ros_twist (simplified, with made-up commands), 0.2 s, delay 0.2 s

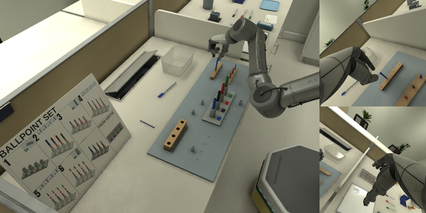R 605 -320 417, 0 0 -100, 100 0 0, 104, tips 9 -10 133, 25 112 135, 7 113 135, -11 113 131. L 668 -15 125, 6 -2 -100, -94 34 -6, 6, tips 16 -34 135, 17 -67 136, 7 -47 80, -11 -43 71. Base. Camera 394 1125 865, 33 -65 -69, -89 -46 1

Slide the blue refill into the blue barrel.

right_twist: {linear: {x: 0.000, y: 0.000, z: 0.000}, angular: {x: 0.00, y: 0.00, z: 0.00}}
right_gripper: {position: 0.104}
right_thumb: {thumb_x: 0.000, thumb_y: 0.000, thumb_z: 0.000}
right_index: {index_x: 0.000, index_y: 0.000, index_z: 0.000}
right_middle: {middle_x: 0.000, middle_y: 0.000, middle_z: 0.000}
right_ring: {ring_x: 0.000, ring_y: 0.000, ring_z: 0.000}
left_twist: {linear: {x: -0.010, y: -0.026, z: -0.077}, angular: {x: 0.00, y: 0.00, z: 0.00}}
left_gripper: {position: 0.006}
left_thumb: {thumb_x: 0.000, thumb_y: 0.000, thumb_z: 0.000}
left_index: {index_x: 0.000, index_y: 0.000, index_z: 0.000}
left_middle: {middle_x: 0.000, middle_y: 0.000, middle_z: 0.000}
left_ring: {ring_x: 0.000, ring_y: 0.000, ring_z: 0.000}
cmd_vel: {linear: {x: 0.000, y: 0.000}, angular: {z: 0.00}}
